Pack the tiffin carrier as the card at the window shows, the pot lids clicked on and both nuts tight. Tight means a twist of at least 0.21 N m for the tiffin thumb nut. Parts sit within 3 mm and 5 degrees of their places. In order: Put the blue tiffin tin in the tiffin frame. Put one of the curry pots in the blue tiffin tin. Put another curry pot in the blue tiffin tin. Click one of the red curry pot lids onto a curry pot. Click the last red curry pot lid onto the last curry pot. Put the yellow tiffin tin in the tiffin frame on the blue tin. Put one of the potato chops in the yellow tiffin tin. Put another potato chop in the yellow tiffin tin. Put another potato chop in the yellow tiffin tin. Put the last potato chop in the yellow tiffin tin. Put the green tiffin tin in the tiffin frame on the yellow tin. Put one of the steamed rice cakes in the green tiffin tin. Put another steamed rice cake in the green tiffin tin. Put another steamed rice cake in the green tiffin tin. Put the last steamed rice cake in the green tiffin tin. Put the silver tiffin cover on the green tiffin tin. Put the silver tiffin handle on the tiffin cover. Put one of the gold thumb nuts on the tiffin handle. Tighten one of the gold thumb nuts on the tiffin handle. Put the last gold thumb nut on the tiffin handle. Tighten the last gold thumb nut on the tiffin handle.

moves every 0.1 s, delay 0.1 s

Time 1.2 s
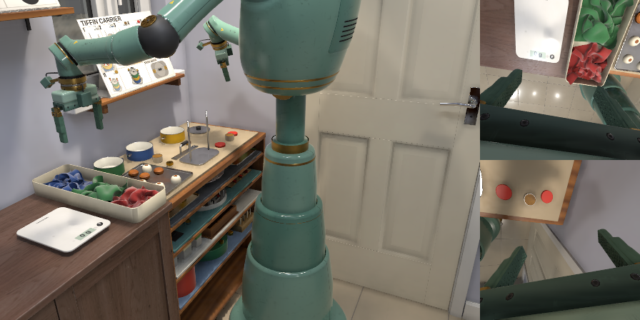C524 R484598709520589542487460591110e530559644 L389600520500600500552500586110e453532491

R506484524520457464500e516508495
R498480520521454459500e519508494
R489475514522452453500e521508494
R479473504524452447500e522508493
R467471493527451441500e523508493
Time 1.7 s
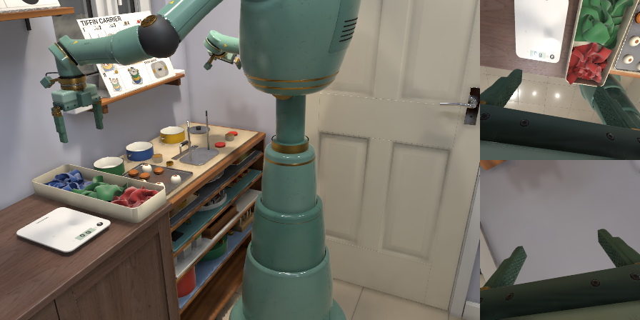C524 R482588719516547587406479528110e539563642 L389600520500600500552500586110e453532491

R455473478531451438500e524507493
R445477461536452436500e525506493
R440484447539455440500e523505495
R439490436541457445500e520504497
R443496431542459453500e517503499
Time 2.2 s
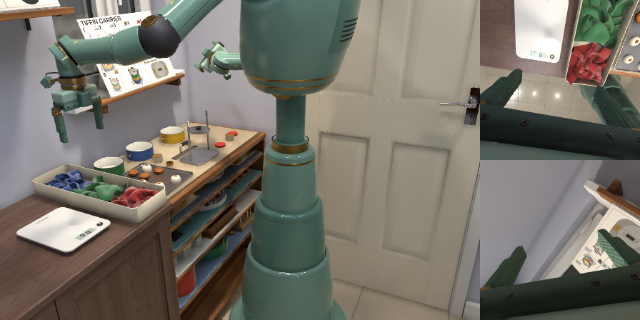C524 R453577697449494586455587479110e552566638 L389600520500600500552500586110e453532491

R449500433539462462500e511501502
R453503437535464469500e506500505
R459504446530466475500e501500508
R465506454525468479500e497500510
R472508462522471481500e494499511
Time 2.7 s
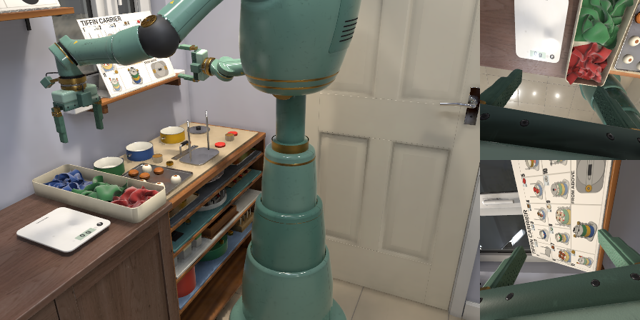C524 R433578667408493538503597525110e554567639 L389600520500600500552500586110e453532491

R478511467520472481500
R485515471519473480500
R491518476519475479500
R498522481519477479500
R504524487519478478500e491497512
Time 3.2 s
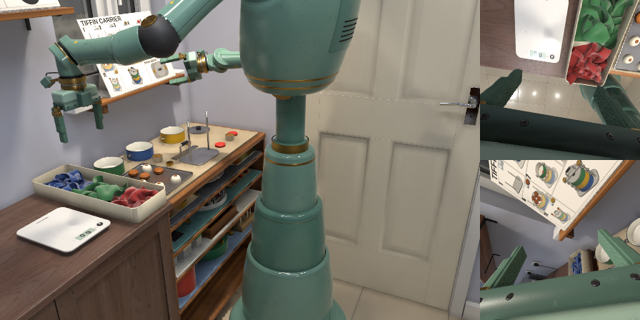C524 R425586651402521495513577563110e550566643 L389600520500600500552500586110e453532491

R511526493519479477500e491497511
R516526500518481477500e490496509
R520526506518482477500e491496509
R523523511518484477500e491496508
R527520516517486477500e491497508
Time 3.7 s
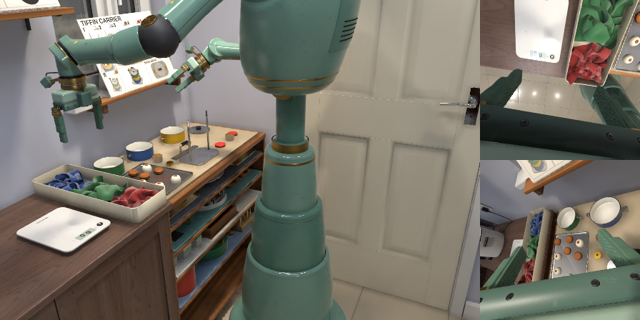C524 R432600650424561478510544589110e546564648 L389600520500600500552500586110e453532491

R529517520517487478500e491496507
R530514523516488479500e492496507
R529509525515489479500e491496506
R529506527514491480500e491497506
R528503527514492481500e492497505
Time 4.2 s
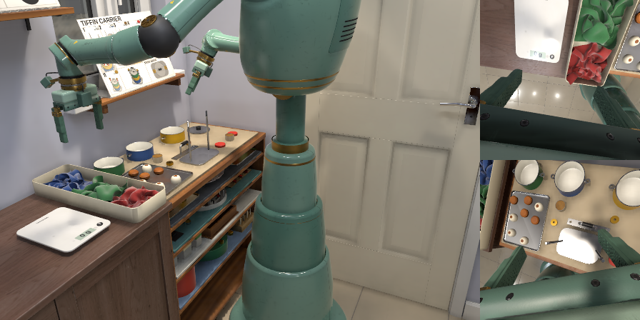C524 R449608663460591490497510599110e541562652 L389600520500600500552500586110e453532491

R527499527513493483500e493496505
R525497525511494484500e494496504
R524495524510495485500e494497504
R521494522509496486500
R518493520508497488500
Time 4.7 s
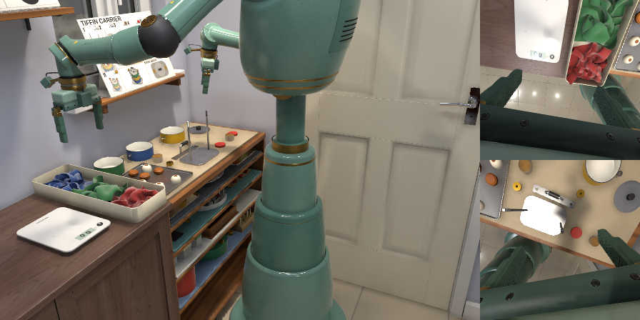C524 R461607676484599506487492599110e539561654 L389600520500600500552500586110e453532491

R515493517507498490500
R513493514506498492500
R511495511505498494500
R508496508503499496500
R504497504502500497500
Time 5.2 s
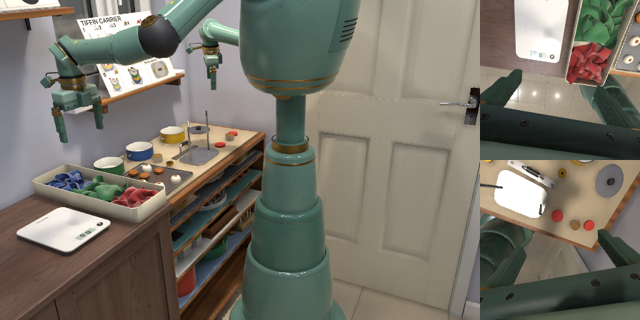C524 R467604684498599517481483597110e538560655 L389600520500600500552500586110e453532491

hold
R501500500
hold
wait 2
B500500504
B500501512
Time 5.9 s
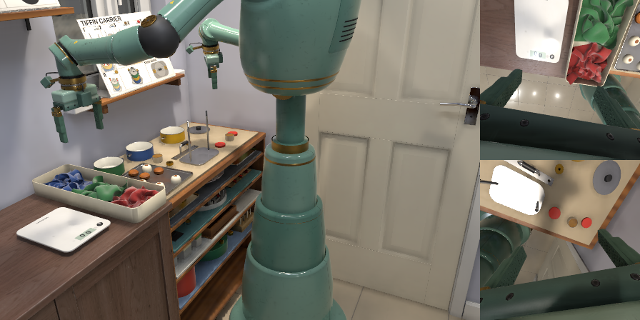C524 R468604684500598518481483597110e537560655 L389600520500600500552500586110e454532491

B501501522
B501502532
B501503542
B501503551
B502503559
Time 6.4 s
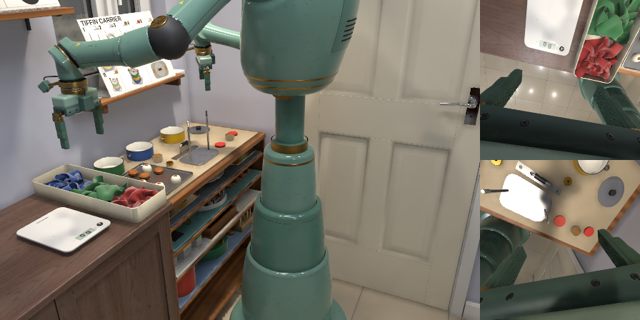C524 R456604676498598517470483594110e527560654 L396600504500600500542500591110e465532480

B502504566
B502504572
B502504577
B502505581
B502505583
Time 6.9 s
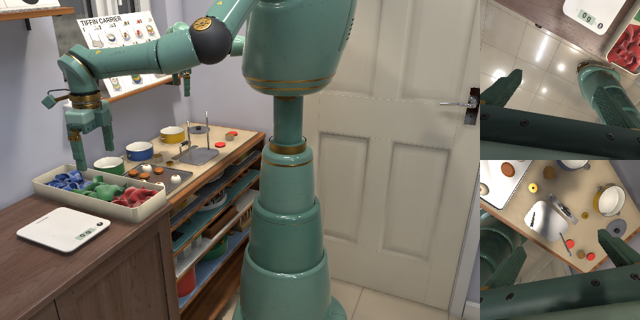C524 R436604654494598517450483585110e511560649 L415600473500600500521500598110e486532466

B502505584
B502505584
B502505582
B502505579
B502504575
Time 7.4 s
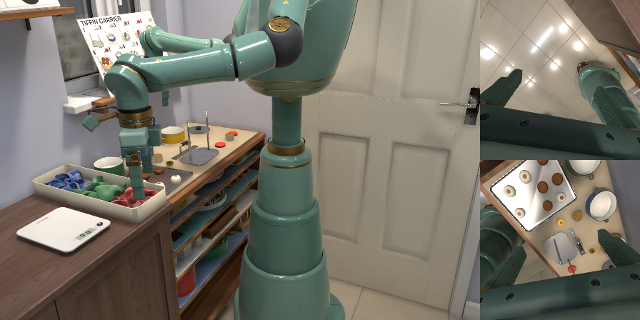C524 R418604618489598514427483566110e491560636 L452600439500600500490499600110e521532454

B502504570
B502504563
B501503555
B501503546
B501502537
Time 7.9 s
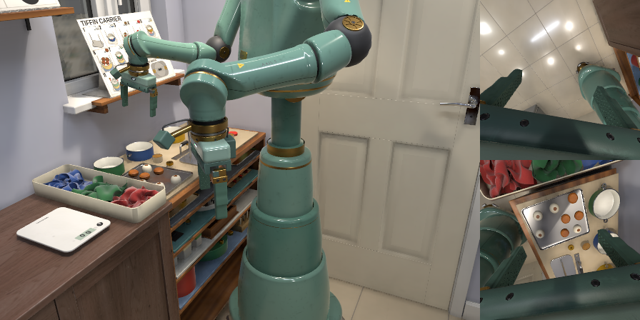C524 R411604584486598511412483545110e476560620 L490600420500600501465499594110e555532453

B501502527
B501501516
hold
hold
hold
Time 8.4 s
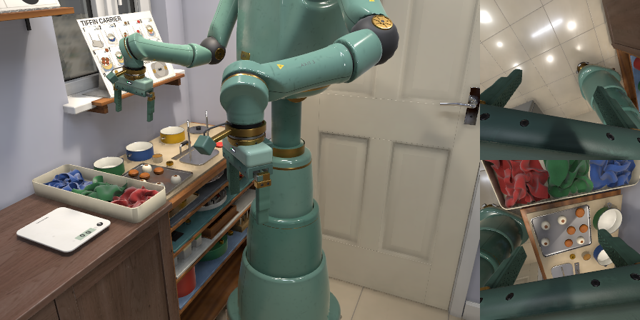C524 R410604575485598510410482539110e474560616 L501600417500600500459499591110e561532454

hold
hold
hold
R500502500 L500501500
R500506501e500507500 L500506501e501503498
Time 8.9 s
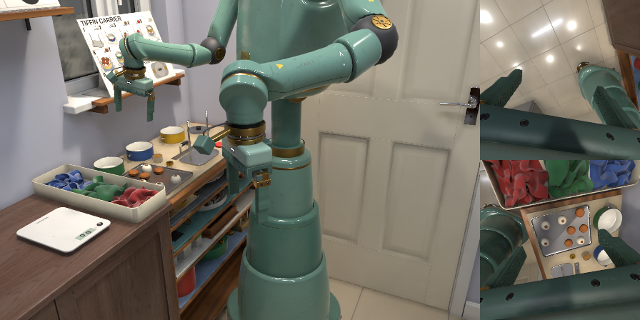C524 R410604575485598510410483539110e474560616 L501600417500600500459500591110e561532453

R500513501e500514500 L500513501e501508496
R501519500e500520500 L501520500e501514496
R500524500e500521501 L500524499e500517497
R500526500e500522501 L500526500e499519498
R500524500e500522501 L500523501e500519498
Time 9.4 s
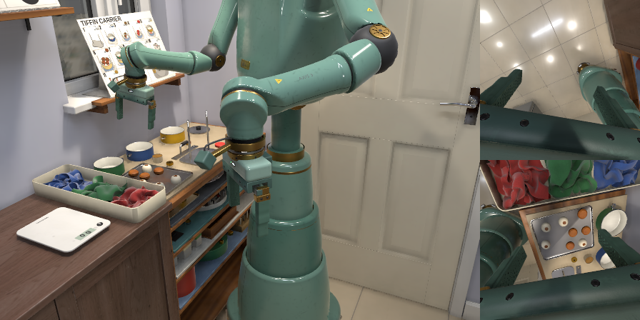C524 R410612575485598510410483539110e474567616 L500608417500600500459500591110e561538452

R500522500e500522501 L500522501e500519498
R500520501e500522500 L500520500e501519498
R500520501e500522500 L501520500e501519498
R501521500e500522500 L501520500e501518498
R501521500e500522500 L501521500e500519498
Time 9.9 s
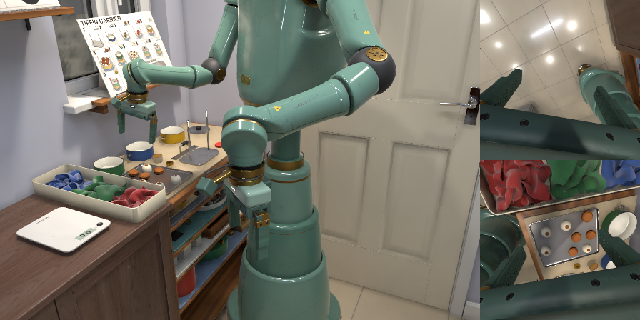C524 R410624576485598510410483539110e474579616 L500620417500600500459500591110e561548451

R500522500e500522500 L500522500e499519498
R500521500e500522499 L500521501e500519498
R500520500e500522499 L500520500e500518497
R500521500e500522500 L500520500e500518497
R500521500e500522500 L500521500e500518497
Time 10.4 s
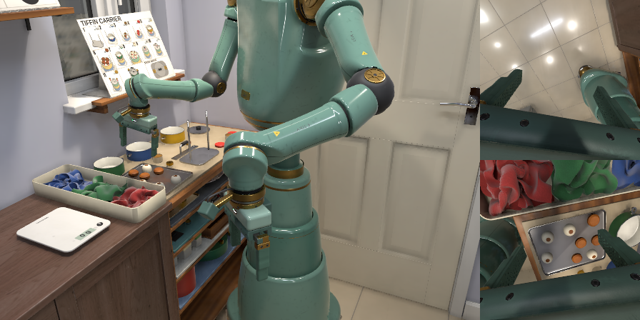C524 R410636575485598510410483539110e474593616 L501632417500600500459500591110e561559450

R500517501e500522499 L500517501e501516496
R500511501e501520497 L500511501e502511495
L500504500e501504496
hold
hold
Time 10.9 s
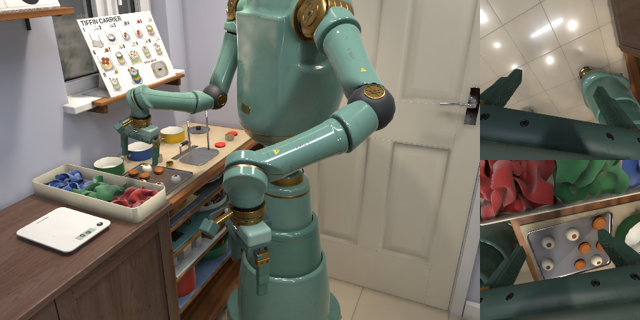C524 R410643576485598510410483539110e474600616 L500638417500600500459500591110e562564448

hold
hold
R501494500500501500500
R501487502499504500500
R500488511497513501500
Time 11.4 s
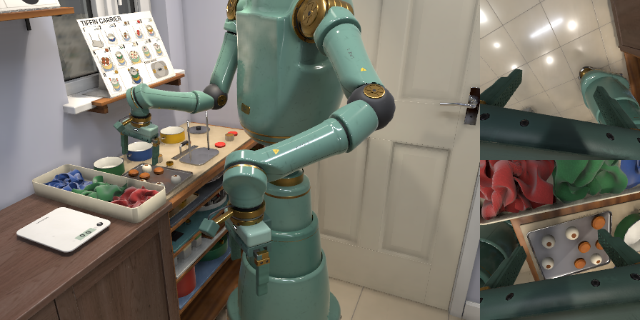C524 R410641575485598510410483540110e474600615 L500638417500600500459500591110e562564448

R499493521496523501460
R498499527495529502460
R496503530494532503460
R495506531494533504460
R496508531495533504500e509504510
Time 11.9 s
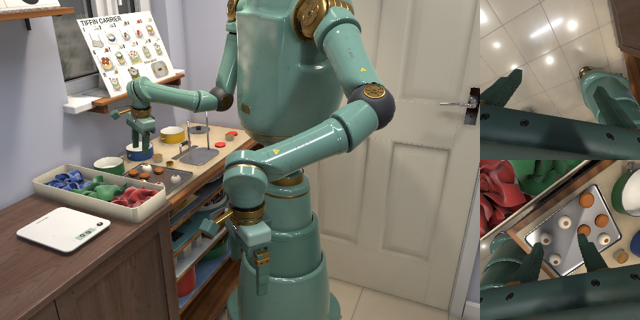C524 R409640589486599507443486581030e480602615 L500638417500600500459500591110e562564448

R496508532496533505500
R496507533497533506500
R495508533497533506500
R494509533498533506500
R494509534499533507500
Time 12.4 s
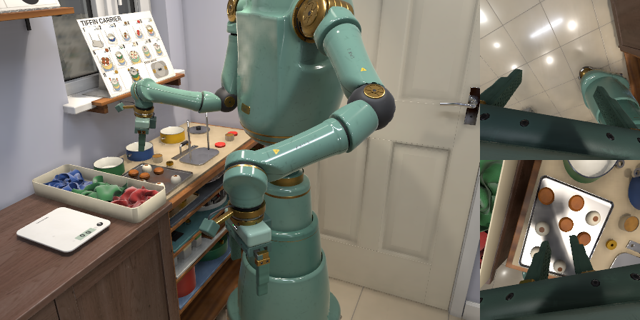C524 R406644604482598509494490599030e484604618 L500638417500600500459500591110e562564448

R494508534499534507500
R495508534500534507500e503501504
R496508533501533507500
R496507534503533507500
R496506534503533507500
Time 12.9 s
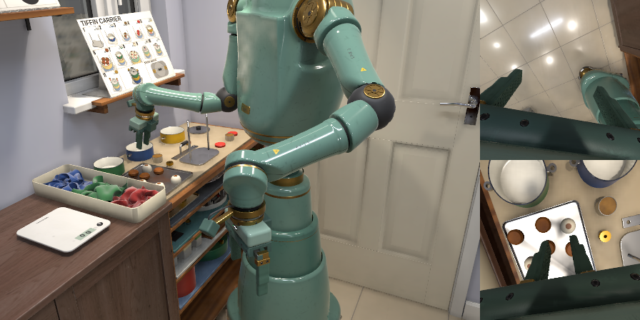C524 R403648622479595521554493584030e485604620 L500638417500600500459500591110e562564448

R496506535504533507500
R497507537505534506500
R496510537505534505500e483495501
R495512536506534505500e478493504
R496512536507533504500
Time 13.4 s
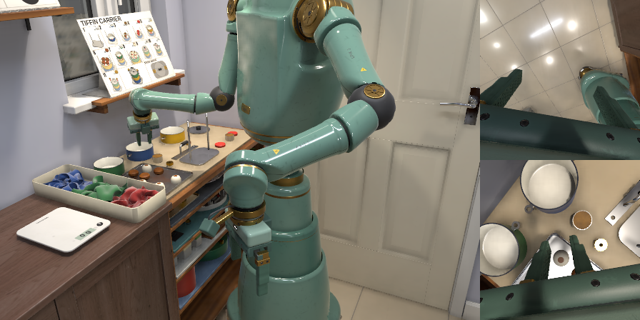C524 R400653640487591539593497537030e480603618 L500638417500600500459500591110e562564448

R498512535506532503500
R499514531505527502500
R500516526504519501500
R501514518503510501500
R502509510
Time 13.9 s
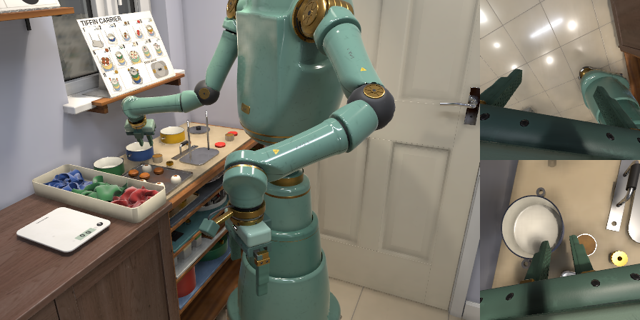C524 R399661656505587549600500491030e467598621 L500638417500600500459500591110e562564448

R501504504500500500500
hold
hold
hold
hold
R503500503500501500500
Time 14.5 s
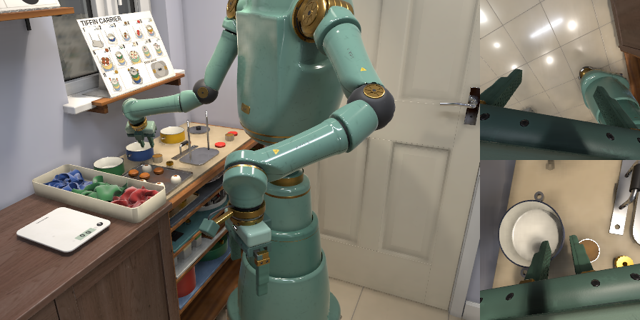C524 R399662658505587550599500490030e466597623 L500638417500600500459500591110e562564448

R505500507500502500500
R505499508500502500500
R505499505500502500500
R503499502
hold
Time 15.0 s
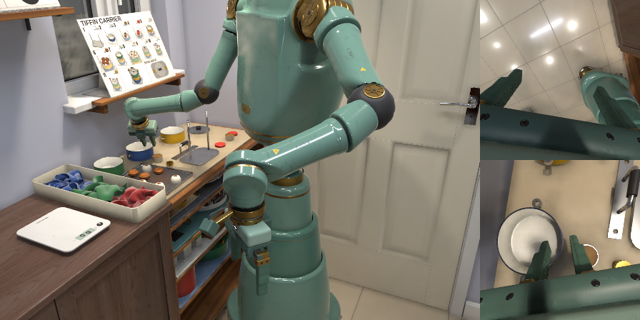C524 R401662660507587549599500487030e467598624 L500638417500600500459500591110e562564448

hold
hold
R501504503
R501509505
R502514508
R501516509
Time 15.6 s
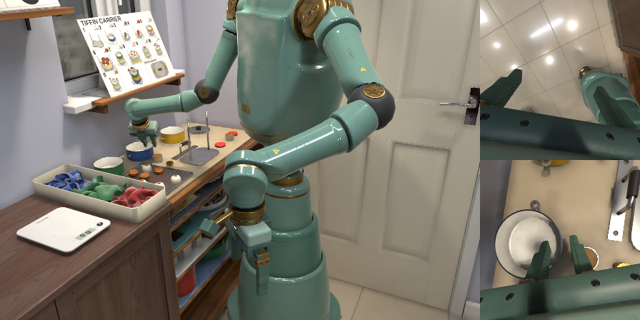C524 R401665662507587549599500487030e466597626 L500638417500600500459500591110e562564448

R501513508
R501508505
hold
hold
R500500500
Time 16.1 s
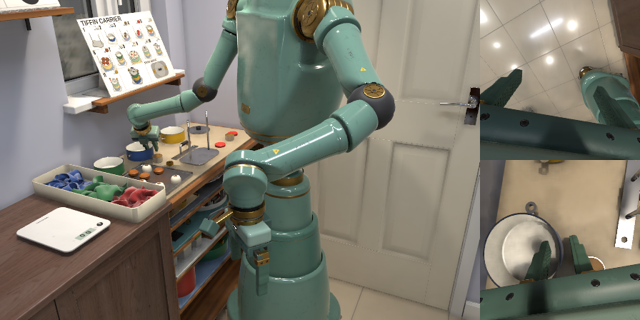C524 R401670665507587550599500487030e465597628 L500638417500600500459500591110e562564448

hold
R500500500500500501470
hold
hold
hold
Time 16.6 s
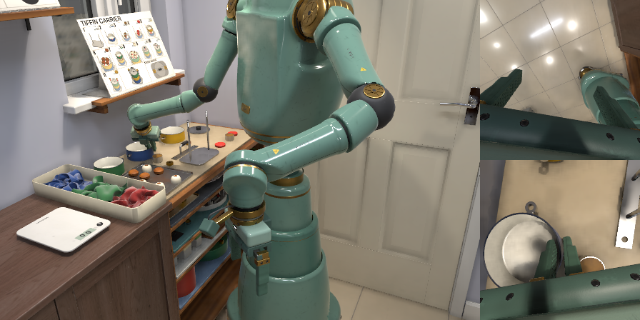C524 R401670665506587549599501487004e465597628 L500638417500600500459500591110e562564448

R500496498
R499490495
R498482490
R497476486
R497476486e503501488
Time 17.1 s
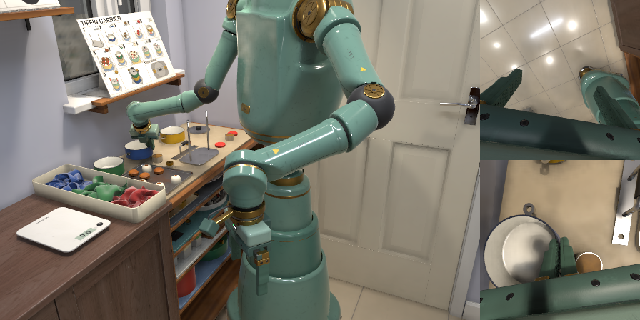C524 R401666663506587549599501487004e466598626 L500638417500600500459500591110e562564448

R498481491
R499489496
hold
hold
hold
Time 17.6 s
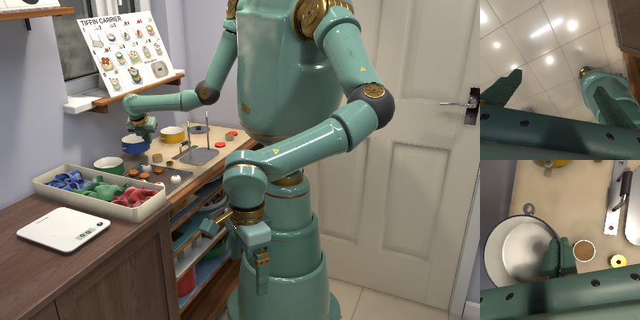C524 R400658658506587549599500487004e467598622 L500638417500600500459500591110e562564448

R501495501500493500500
R502490502500486500500
R505486502500480500500
R507484502500477500500
R508483502500475500500
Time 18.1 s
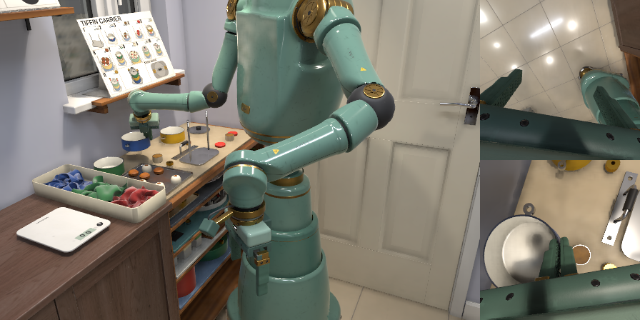C524 R402654659495587549600500509004e474601623 L500638417500600500459500591110e562564448

R508483502501475500500e533510518
R508483502501475500500e531508522
R508483503500475500500e529505524
R507483503500475500500
R507483503500475500500
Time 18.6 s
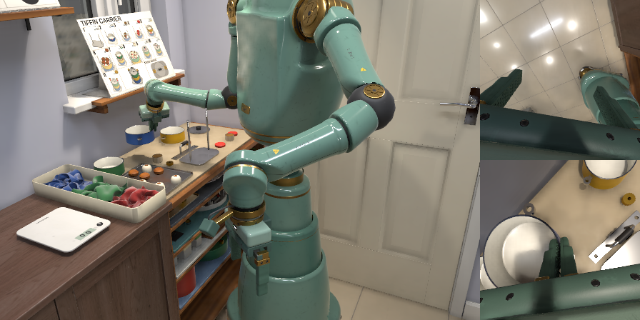C524 R406645660474587542585500552004e490605632 L500638417500600500459500591110e562564448

R507483502500475500500
R507483502500475500500
R508484502500475500500e522493534
R508484502500475500500e521490537
R509484502499475500500
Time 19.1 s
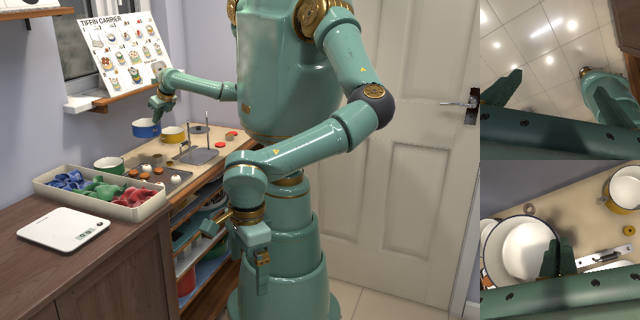C524 R409636660458587527553499585004e502604647 L500638417500600500459500591110e562564448

R509483502499475500500
R509483502499475500500
R509484501500475500500
R509484501500475500500
R510485502500475500500
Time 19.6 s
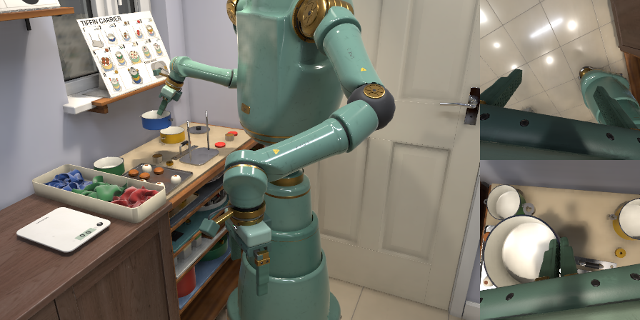C524 R415627661451587503505499600004e512594669 L500638417500600500459500591110e562564448

R510485502499475500500
R511486502499475500500
R511487501500475500500
R512489501500475501500
R513491501499475500500e506483515
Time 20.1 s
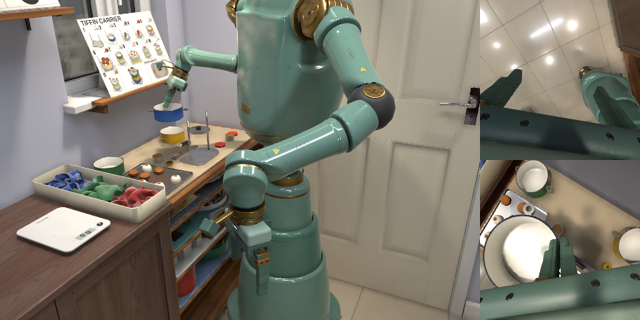C524 R420621661454587483464499593004e516584681 L500638417500600500459500591110e562564448

R514492500499475500500
R514494499500475500500
R515496499500475500500
R515497500500475500500
R516497500500475500500
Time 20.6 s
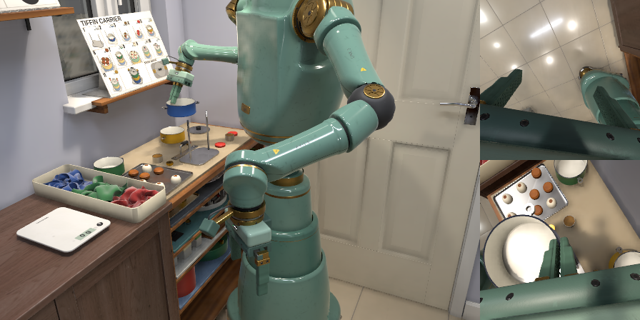C524 R427618661466587463426500567004e518576688 L500638417500600500459500591110e562564448

R517499500500475500500e497491507
R517501500500475500500e495493506
R516506500500475500500e493495505
R514510500500477499500e492497504
R510511500500485499500e494500501
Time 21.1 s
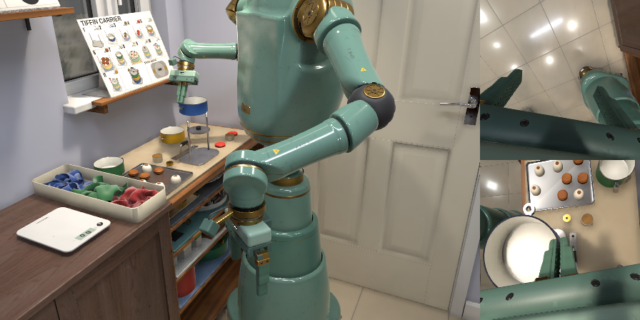C524 R437620661488587452403499524004e516571692 L500638417500600500459500591110e562564448

R505510501500493500500
R502506500
R501502500
hold
hold
R500506501500501499500
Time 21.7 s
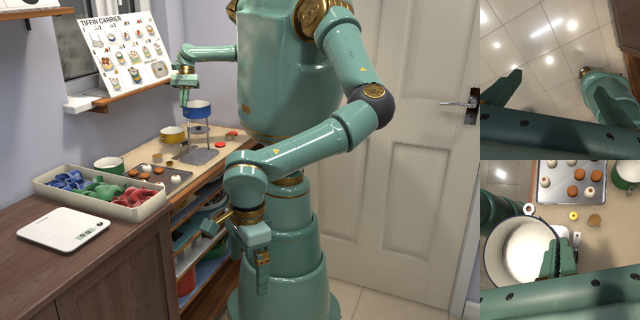C524 R438623661490587451402499518004e516572691 L500638417500600500459500591110e562564448

R500512501
R500517501
R500517500
R500515500
R500511500
